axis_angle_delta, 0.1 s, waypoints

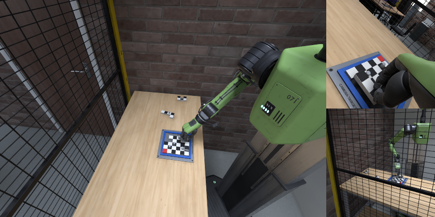R 227 -269 60, 5 2 -100, 100 0 5, 6, tips 15 37 125, 24 57 126, 6 59 125, -10 41 62. Base. Camera 519 211 803, -20 -71 -67, -96 27 0

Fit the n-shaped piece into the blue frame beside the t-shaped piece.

position: -0.1 0.0 -0.4; rotation: 0.09 -0.99 0.12 0.2; gripper: 0.3; thumb: 0.0 0.2 -0.1; index: -0.1 -0.1 0.0; middle: 0.0 -0.1 -0.1; ring: 0.0 0.0 0.0
base: 0.0 0.0 -0.1
